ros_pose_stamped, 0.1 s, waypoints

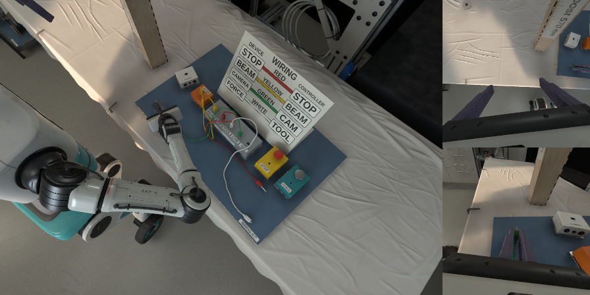R 456 -64 42, 39 74 -55, 88 -47 0, 13. L 408 336 365, 29 0 -96, 0 -100 0, 128. Base. Camera 153 -604 976, 30 20 -93, 56 -83 0
right_pose: {position: {x: 0.4561, y: -0.0638, z: 0.0417}, orientation: {x: -0.754, y: -0.454, z: -0.406, w: 0.247}}
right_gripper: {position: 0.0128}
left_pose: {position: {x: 0.4079, y: 0.3361, z: 0.3645}, orientation: {x: -0.989, y: 0.000, z: -0.148, w: 0.000}}
left_gripper: {position: 0.1280}
base: {forward: 0.0000, left: 0.0000, turn_left: 0.000}

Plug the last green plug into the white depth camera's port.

right_pose: {position: {x: 0.4563, y: -0.0633, z: 0.0522}, orientation: {x: -0.753, y: -0.455, z: -0.407, w: 0.247}}
right_gripper: {position: 0.0000}
left_pose: {position: {x: 0.4080, y: 0.3363, z: 0.3638}, orientation: {x: -0.990, y: 0.000, z: -0.142, w: -0.002}}
base: {forward: -0.0006, left: 0.0000, turn_left: 0.000}
